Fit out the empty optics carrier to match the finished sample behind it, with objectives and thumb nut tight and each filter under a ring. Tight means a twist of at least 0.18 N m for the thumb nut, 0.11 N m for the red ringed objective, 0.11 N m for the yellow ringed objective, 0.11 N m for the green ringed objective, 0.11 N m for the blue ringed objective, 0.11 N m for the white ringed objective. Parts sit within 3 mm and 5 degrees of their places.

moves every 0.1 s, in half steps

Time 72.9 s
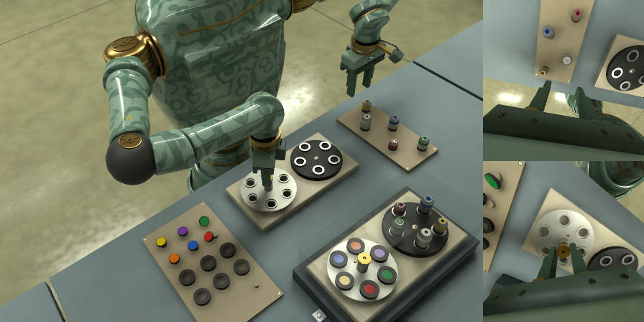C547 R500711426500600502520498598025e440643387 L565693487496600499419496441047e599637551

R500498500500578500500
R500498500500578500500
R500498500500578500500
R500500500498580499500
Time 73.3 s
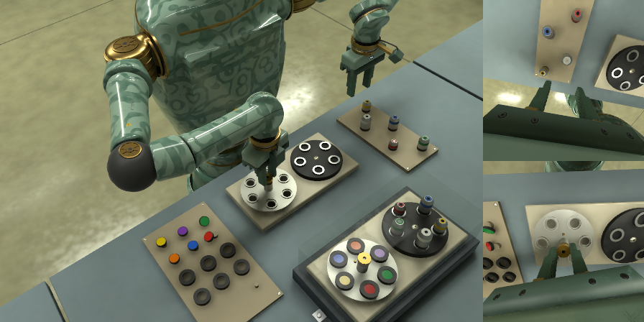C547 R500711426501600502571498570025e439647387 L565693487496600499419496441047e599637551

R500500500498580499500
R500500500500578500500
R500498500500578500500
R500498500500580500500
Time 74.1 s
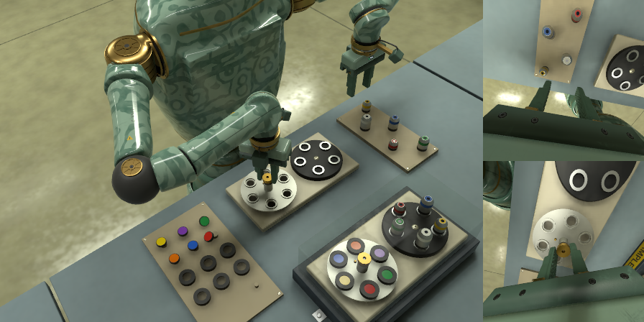C547 R498711426502600499591498459025e438658387 L565693487496600499419496441047e599637551

R499500502502578501500
R500500500500578500500
R500500500500578500500
R500500500500578500500
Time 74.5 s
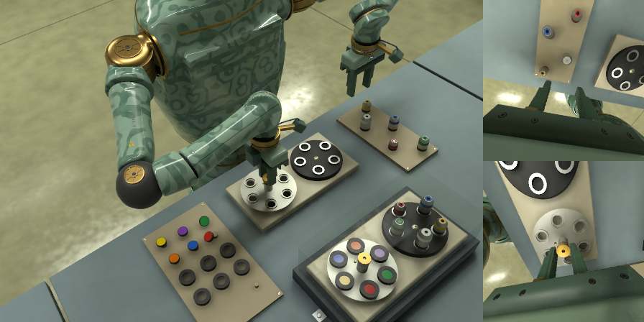C547 R497711426501600499552498415025e438663388 L565693487496600499419496441047e599637551

R500500500500580500506
R500500500500562500500
R500500500500528500506
hold
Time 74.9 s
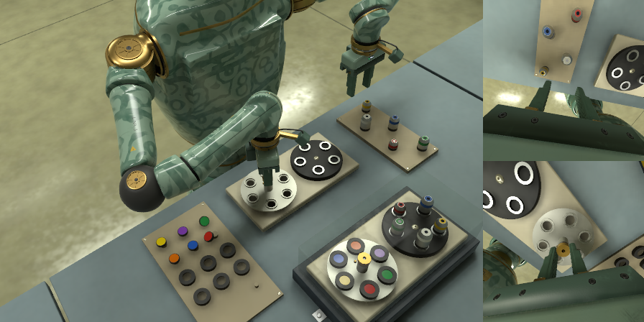C547 R497711427500600498512498401023e438667389 L565693487496600499419496441047e599637551

hold
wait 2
R500500500500500500516
hold
hold
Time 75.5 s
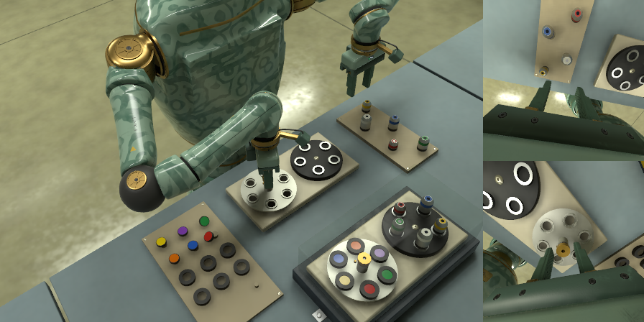C547 R497711427500600498512498401039e438667389 L565693487496600499419496441047e599637551

hold
hold
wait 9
R499498502500486500500
R499498502500462500500
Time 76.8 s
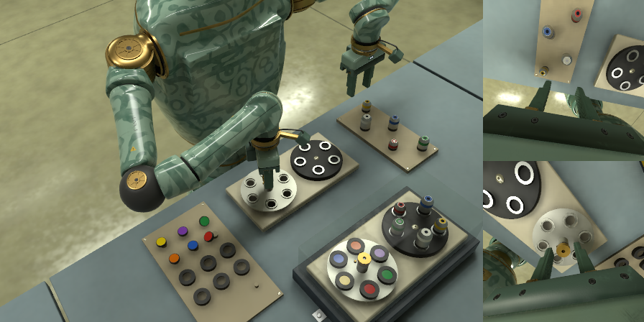C547 R497711427500600498516498401039e438667389 L565693487496600499419496441047e599637551

R500498500500444500500
R500500500500438500500
R500500500500440500500
R500498500500440500500
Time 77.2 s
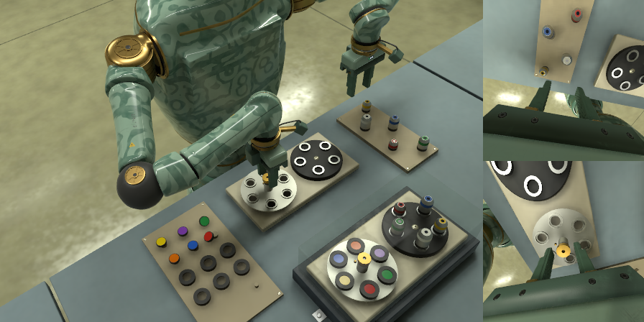C547 R497711426501600499557498418039e438662388 L565693487496600499419496441047e599637551

R500498500500440500500
R497500501500438500500
R497498501500438500500
R499498502500440500500
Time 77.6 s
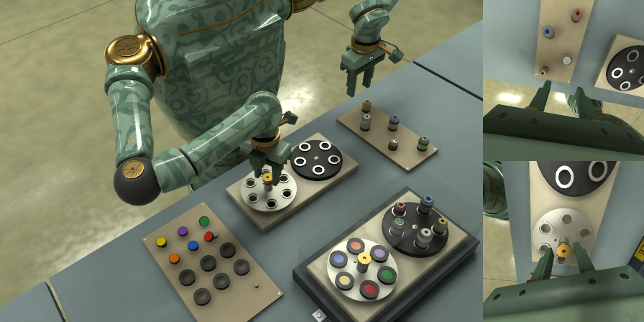C547 R498711426501600499588499452039e438658387 L565693487496600499419496441047e599637551

R500500500500440500500
R500500500500440500500
R500498500500440500500
R500498500501438498500
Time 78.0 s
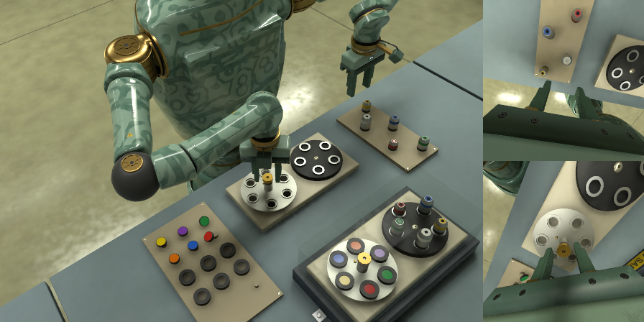C547 R498711425501600500600499496039e438654387 L565693487496600499419496441047e599637551

R500500500501438498500
R500500500498440499500
R499498502498440499500
R501498503500440500500
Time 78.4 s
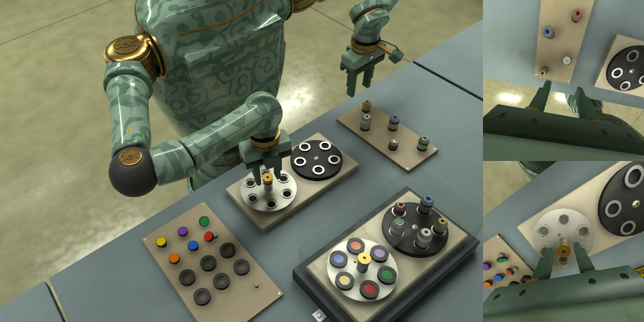C547 R499711425502600500591498541039e438650387 L565693487496600499419496441047e599637551

R500498500500438500500
R500500500500438500500
R497500501500440500500
R499498502500440500500
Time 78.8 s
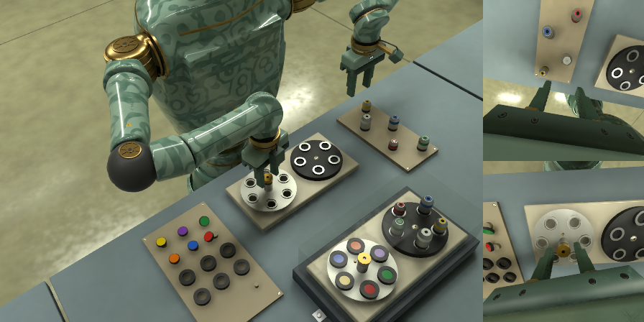C547 R500711426502600501563498578039e439647387 L565693487496600499419496441047e599637551

R500498500500440500500
R500500500500438500500
R500500500500438500500
R500498500500440500500
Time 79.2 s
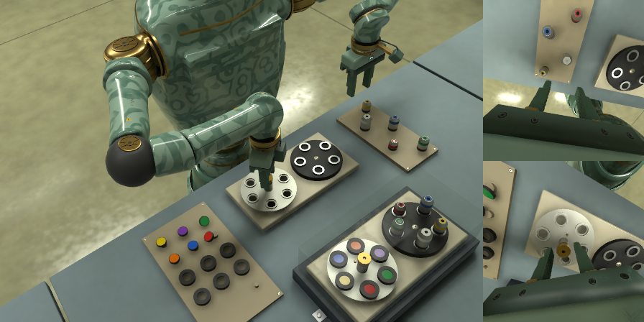C547 R500711426501600502521498598039e439643387 L565693487496600499419496441047e599637551

R499498502500440500500
R499498502500454500500
R499498502500478500500
R500500500
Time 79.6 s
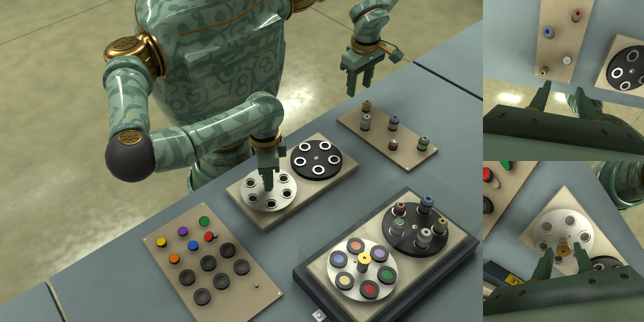C547 R501711427500600502488498599039e440640387 L565693487496600499419496441047e599637551

hold
R497500501500500500500
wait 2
R500498500
hold
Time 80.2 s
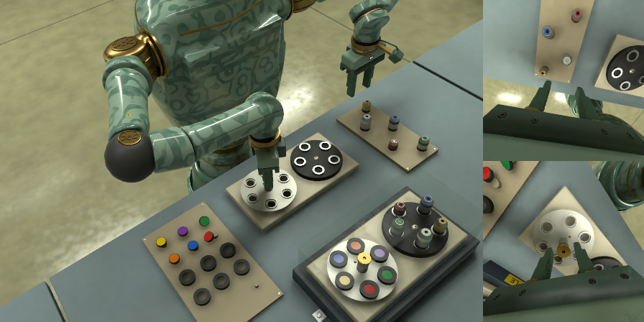C547 R500711427500600502488498599039e440640387 L565693487496600499419496441047e599637551

hold
hold
R500500500500500500496
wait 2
R499500502500500500496
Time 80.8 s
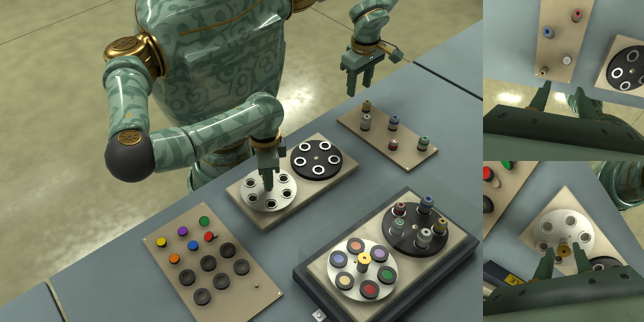C547 R501711426500600502488498599035e440640387 L565693487496600499419496441047e599637551

hold
R499498502500500500496
hold
R500498500500500500496
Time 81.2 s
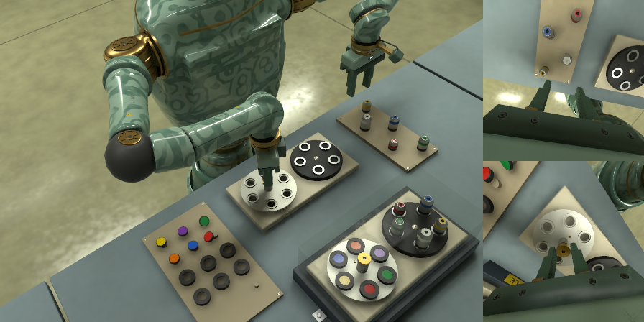C547 R500711427500600502488498599027e440640387 L565693487496600499419496441047e599637551

hold
R500500500500500500496
hold
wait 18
R500500500500518500500
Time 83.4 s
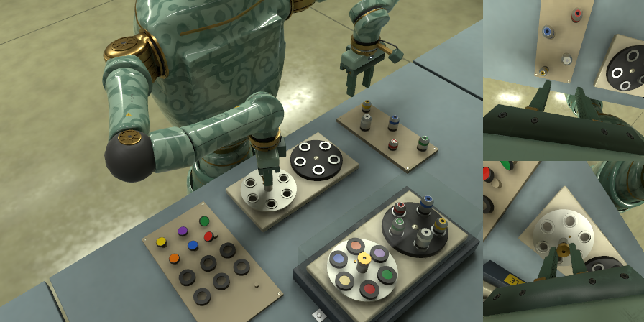C547 R500711427500600502490498599023e440640387 L565693487496600499419496441047e599637551

R500500500500550500500
R500500500500572500500
R500500500500578500500
R500500500500578500500
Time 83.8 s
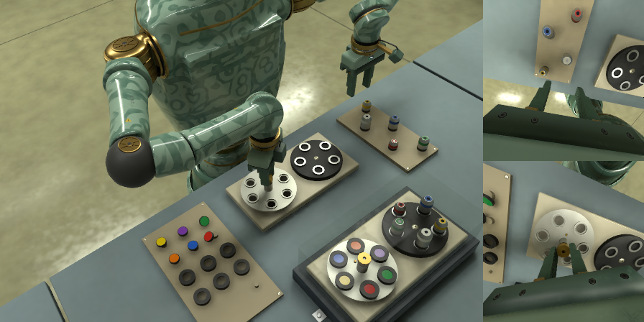C547 R500711426501600502541498591023e439644387 L565693487496600499419496441047e599637551

R500500500500580500500
R500500500500580500500
R500500500500578500500
R500500500500578500500
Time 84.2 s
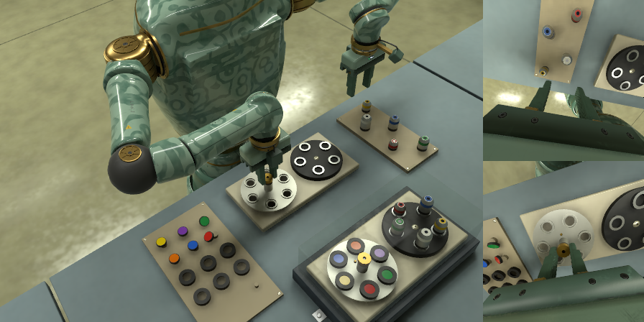C547 R499711425502600501585498552023e439649387 L565693487496600499419496441047e599637551

R500500500500578500500
R498500499500580500500
R498500499500580500500
R500500500500578500500
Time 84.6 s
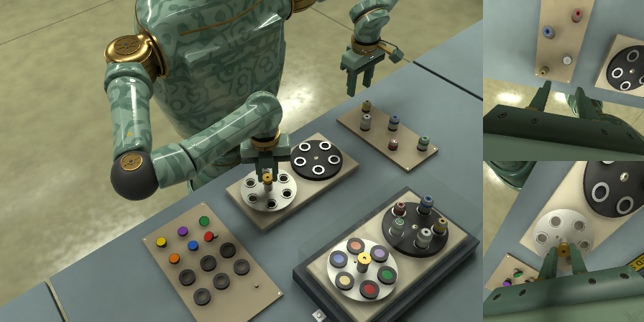C547 R498711425502600500600498495023e438654387 L565693487496600499419496441047e599637551

R500498500500578500500
R500498500500580500500
R500498500500580500500
R498498499500578500500
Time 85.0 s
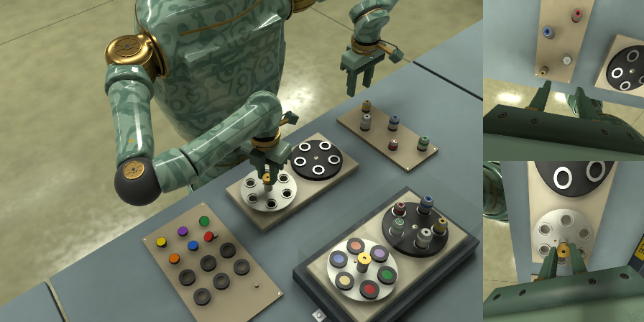C547 R498711426501600499580498439023e438659388 L565693487496600499419496441047e599637551

R498498499500578500500
R499498502500578500500
R499500502500578500500
R499500502500580500500
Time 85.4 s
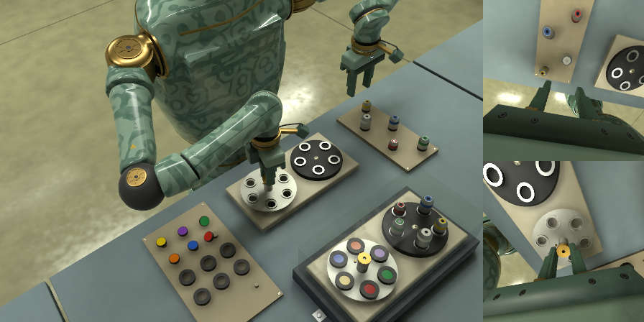C547 R497711427500600498532498405023e439664389 L565693487496600499419496441047e599637551

R499500502500562500500
R499500502500528500500
hold
hold
R499500502500500500516
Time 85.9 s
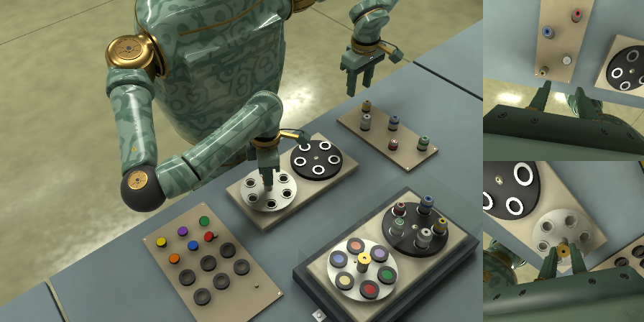C547 R497711427500600498512498401023e439667390 L565693487496600499419496441047e599637551

hold
hold
R500498500
hold
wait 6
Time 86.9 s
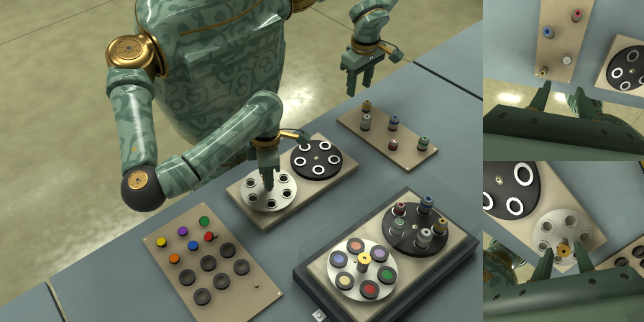C547 R498711427500600498512498401039e439667390 L565693487496600499419496441047e599637551

R500500500500486500500
R500500500500462500500
R498498499500444500500
R497498501500438500500
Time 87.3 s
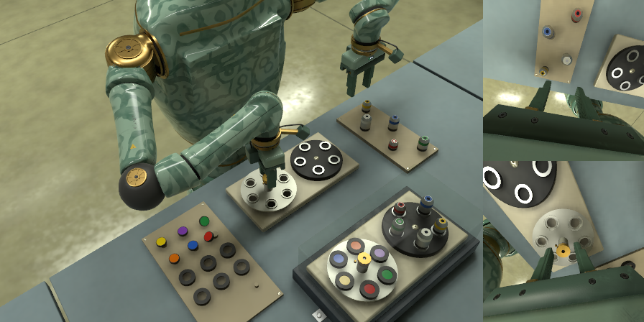C547 R497711426500600498541498409039e439665389 L565693487496600499419496441047e599637551

R499500502500438500500
R500500500500440500500
R500498500500440500500
R499498502500440500500
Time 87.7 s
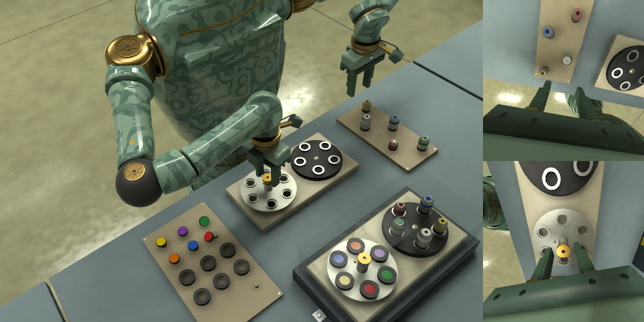C547 R498711426501600498578498437039e438660388 L565693487496600499419496441047e599637551

R499498502498440499500
R500500500500438500500
R500498500500438500500
R500498500500440500500
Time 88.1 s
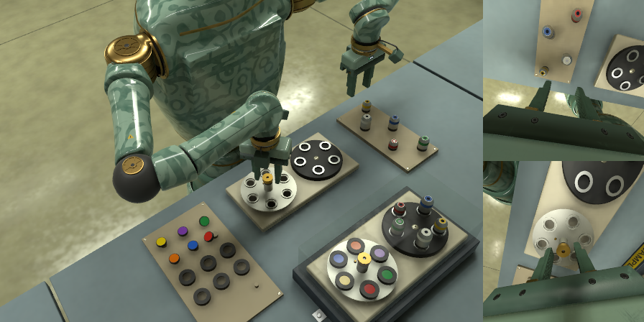C547 R498711425502600499598498479039e439656387 L565693487496600499419496441047e599637551

R500498500500440500500
R500500500500440500500
R498500499500440500500
R498498499501440498500
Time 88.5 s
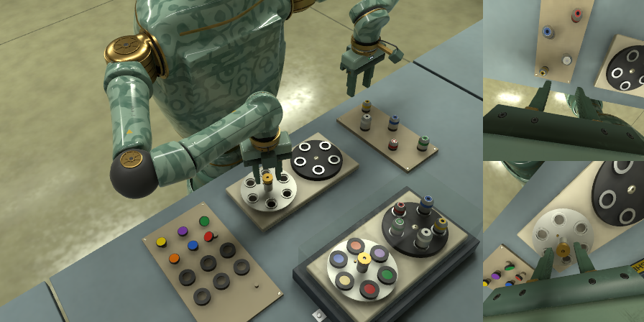C547 R499711425502600500597498525039e439652387 L565693487496600499419496441047e599637551

R499498502500438500500
R499500502500438500500
R501500503500440500500
R500498500500440500500
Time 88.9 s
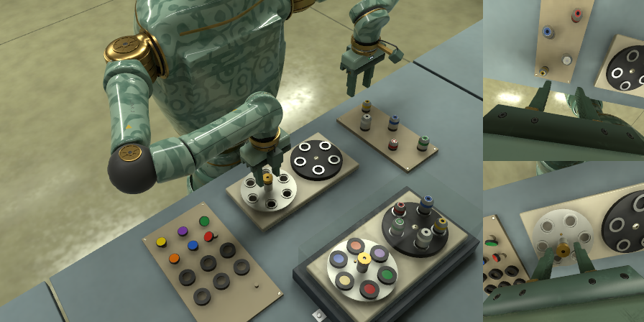C547 R500711426502600501575498566039e439649387 L565693487496600499419496441047e599637551

R500498500500440500500
R500500500500440500500
R499500502500438500500
R499498502500438500500
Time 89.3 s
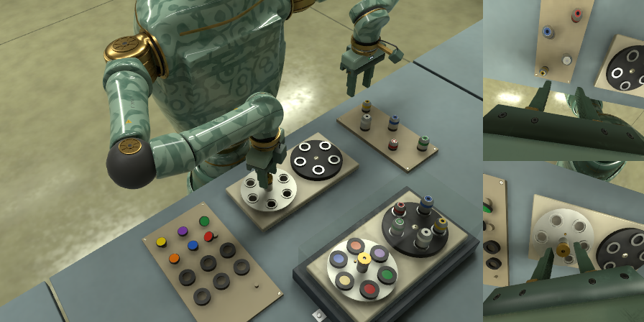C547 R500711426501600502537498593039e439645387 L565693487496600499419496441047e599637551

R497498501500440500500
R499498502501440498500
R499498502500440500500
R498500499500452500500
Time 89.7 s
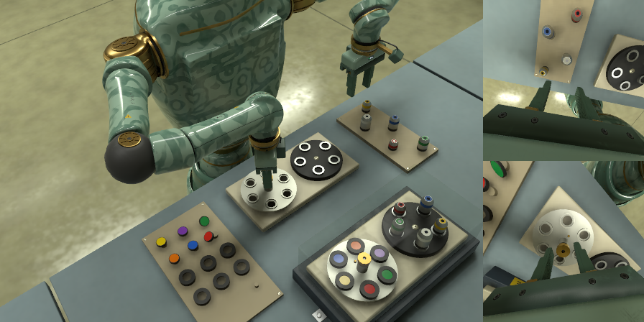C547 R500711427500600502494498600039e440641387 L565693487496600499419496441047e599637551

hold
R500500500500496500500
hold
hold
hold
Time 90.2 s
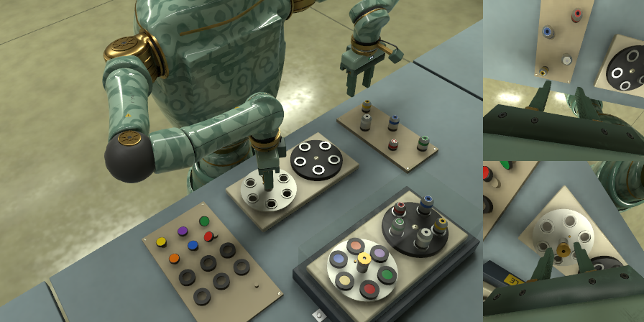C547 R501711427500600502488498599039e440641387 L565693487496600499419496441047e599637551

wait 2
R499498502500500500496
hold
R500498500500500500496
R500500500500500500496
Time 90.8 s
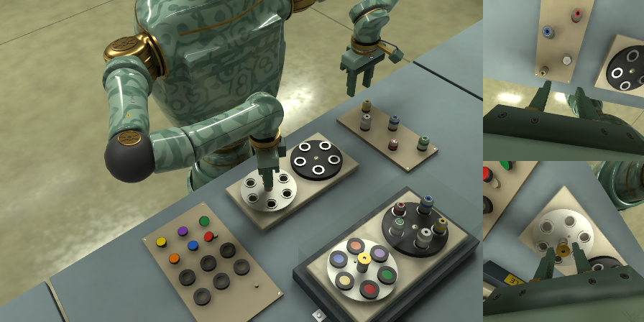C547 R501711427500600502488498599034e440641387 L565693487496600499419496441047e599637551

R500500500500500500496
R499500502500500500496
R499498502500500500496
R500498500500500500496
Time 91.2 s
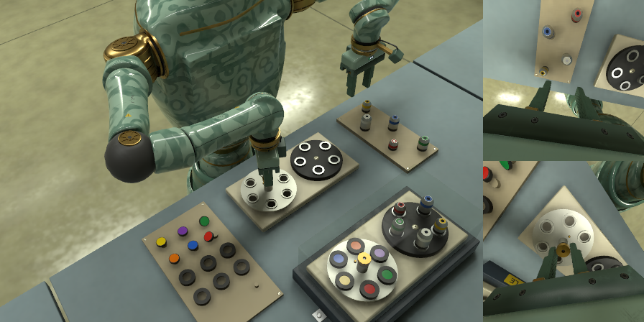C547 R501711427500600502488498599026e440641387 L565693487496600499419496441047e599637551

R498500499500500500496
R500500500500500500496
hold
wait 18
R500500500498518499500
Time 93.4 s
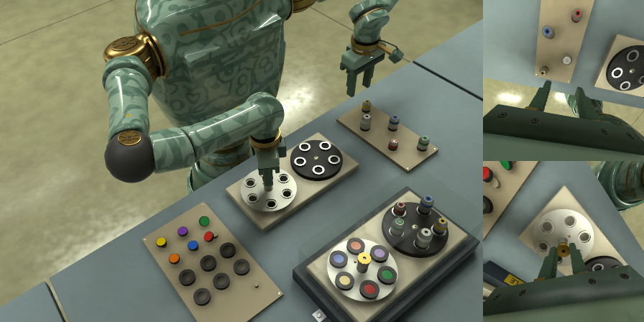C547 R501711427500600502488498599023e440641387 L565693487496600499419496441047e599637551

R500500500498548499500
R500500500500570500500
R500500500500578500500
R500500500501580498500
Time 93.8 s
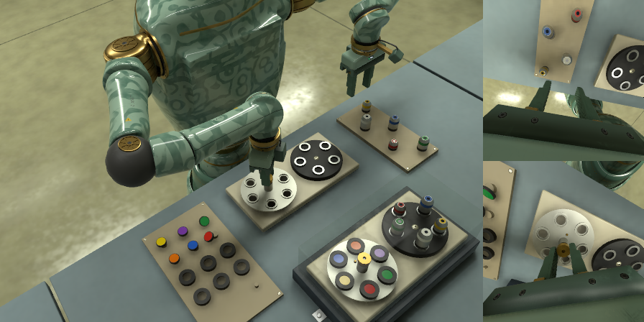C547 R500711426501600502534498594023e439644387 L565693487496600499419496441047e599637551

R500500500501580498500
R500500500500580500500
R500500500500578500500
R500500500500578500500
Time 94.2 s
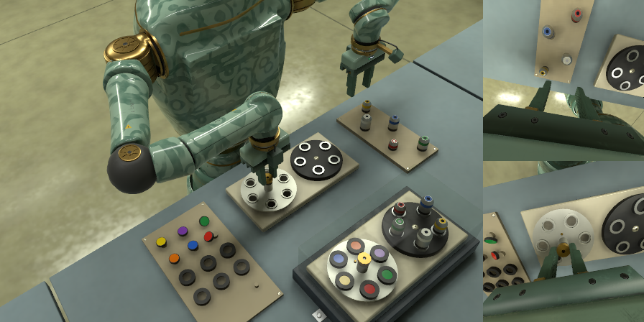C547 R500711425502600501581498558023e438649387 L565693487496600499419496441047e599637551

R499500502500580500500
R499500502500580500500
R499500502500578500500
R499500502501578498500
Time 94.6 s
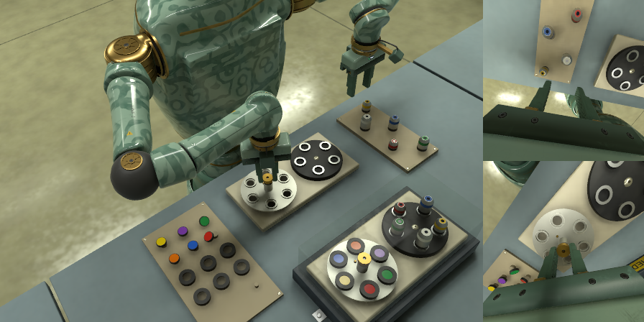C547 R499711425502600499600498502023e438654387 L565693487496600499419496441047e599637551

R500498500501578498500
R500498500500578500500
R500498500500580500500
R499498502500580500500
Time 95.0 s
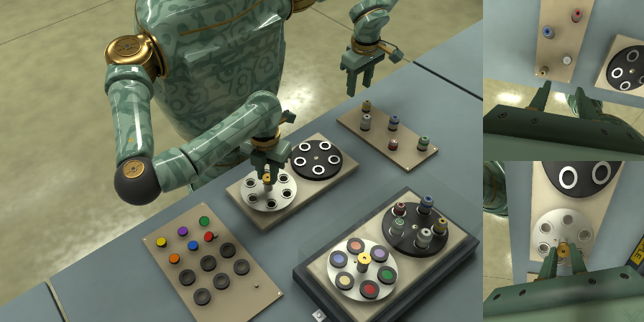C547 R498711426501600498584498445023e438659388 L565693487496600499419496441047e599637551

R499498502501578498500
R499500502501578498500
R499500502500578500500
R499500502502578501500
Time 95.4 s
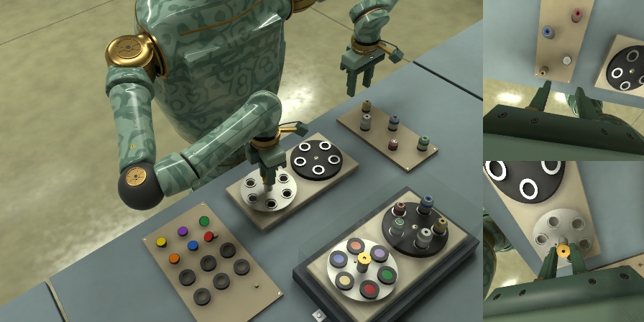C547 R497711427501600497539497408023e439665389 L565693487496600499419496441047e599637551

R499500502502560501500
R500500500500530500500
hold
hold
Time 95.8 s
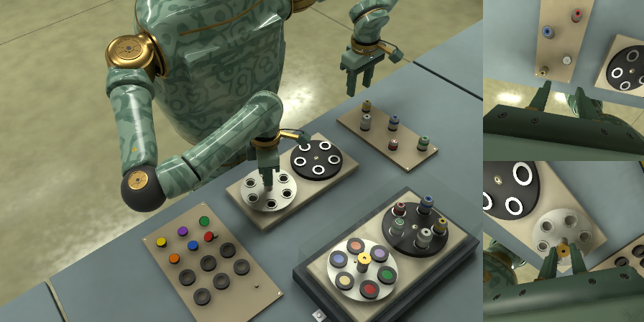C547 R497711427500600498511498401023e439667390 L565693487496600499419496441047e599637551

hold
R500500500500500500516
hold
hold
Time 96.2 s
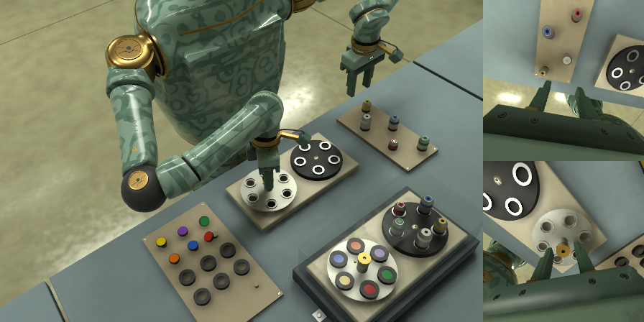C547 R497711427500600498511498401039e439667390 L565693487496600499419496441047e599637551

hold
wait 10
R499498502500486500500
R499498502500462500500
R500498500500444500500
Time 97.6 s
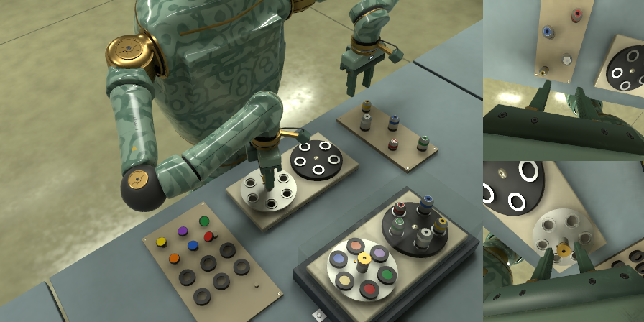C547 R497711427500600498524498403039e439666389 L565693487496600499419496441047e599637551

R500500500500438500500
R500500500500438500500
R500498500500440500500
R500498500500440500500
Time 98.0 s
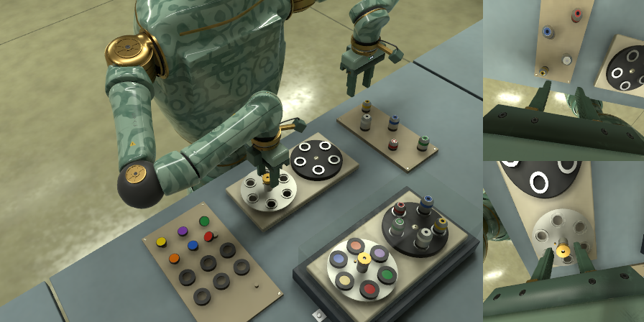C547 R498711426501600498565498424039e439662388 L565693487496600499419496441047e599637551

R499500502500440500500
R499498502500438500500
R497498501500438500500
R498498499501440498500
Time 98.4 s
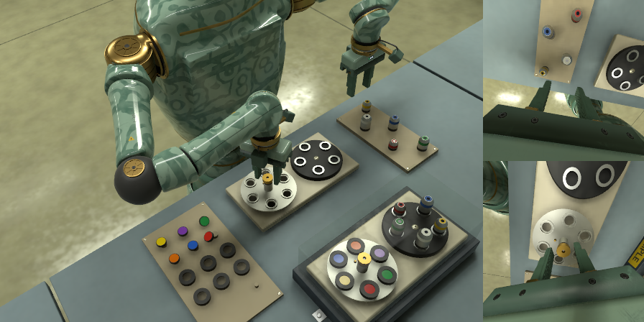C547 R498711426501600498593498462039e439657387 L565693487496600499419496441047e599637551

R500500500501440498500
R500500500498440499500
R499500502500440500500
R500498500500438500500
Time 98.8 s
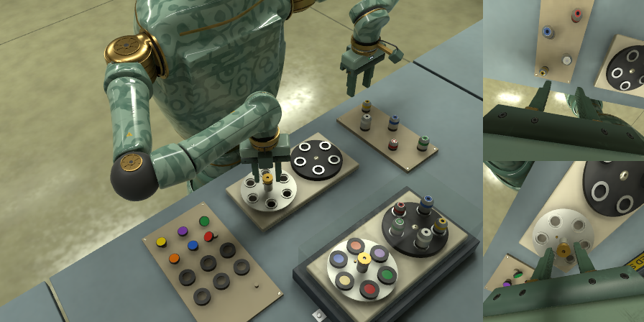C547 R499711425503600499600497507039e438654387 L565693487496600499419496441047e599637551

R500498500500438500500
R500498500500440500500
R501500503500440500500
R501498503500440500500
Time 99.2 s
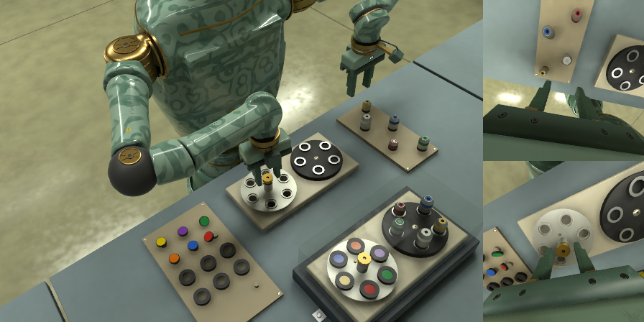C547 R500711425502600501586498551039e438650387 L565693487496600499419496441047e599637551

R500498500500438500500
R498498499500438500500
R498500499500440500500
R499500502500440500500
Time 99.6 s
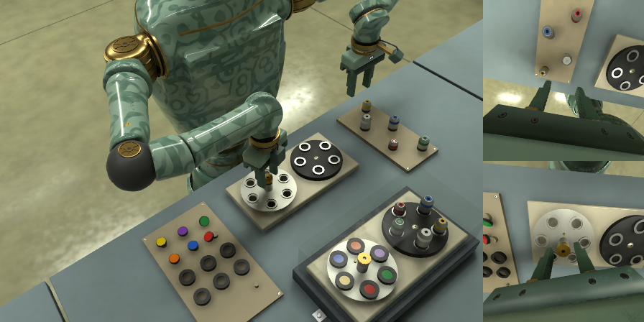C547 R500711426502600501554498584039e439646387 L565693487496600499419496441047e599637551

R499500502500440500500
R500498500500438500500
R500498500501438498500
R499498502501440498500
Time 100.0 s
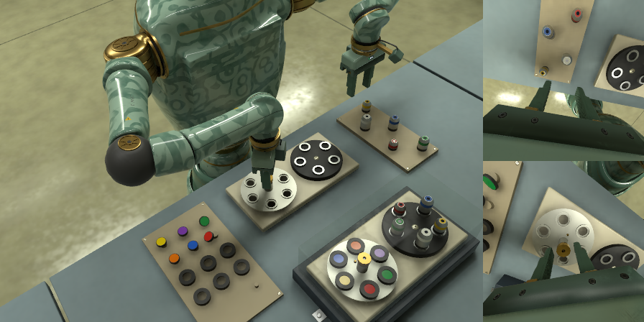C547 R501711426501600502510498599039e439643387 L565693487496600499419496441047e599637551

R499500502500454500500
R500500500500478500500
hold
hold
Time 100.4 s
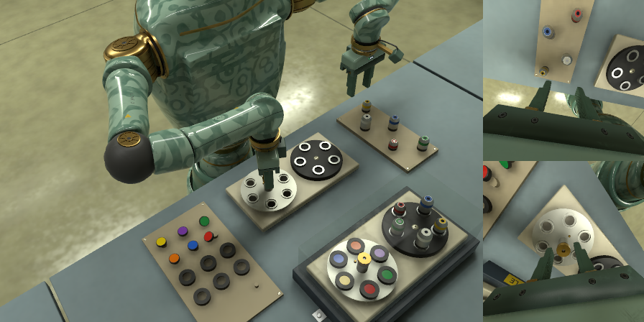C547 R501711427501600503489497599039e439641387 L565693487496600499419496441047e599637551

R499498502
hold
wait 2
R499500502500500500496
hold
